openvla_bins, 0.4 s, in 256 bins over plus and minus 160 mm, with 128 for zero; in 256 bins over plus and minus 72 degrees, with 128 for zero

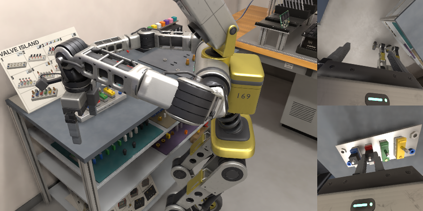R -309 -56 1314, -1 81 58, 68 -43 60, 21. L -197 51 762, -1 81 59, 15 -58 80, 110. Base. Camera 805, 1 -81 -59

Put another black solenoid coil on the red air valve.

128 128 129 128 128 128 81 128 128 128 128 128 128 255 128 128 128
